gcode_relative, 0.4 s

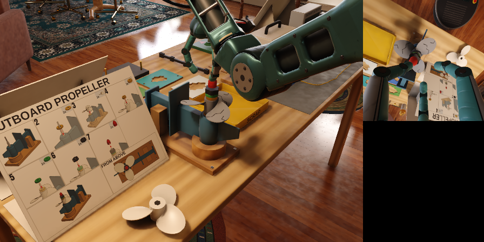R 488 -314 300, 0 0 -100, 31 95 0, 54, tips 0 -35 153, 30 18 152, -31 18 152. Base. Camera 168 430 674, 39 -74 -55, -88 -47 0

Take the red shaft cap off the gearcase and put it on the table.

G91 G1 X0.9 Y1.1 Z0.3 A0.0 B0.0 C0.0 S54.1
M100 (base) 15.3 -0.5 -3.8
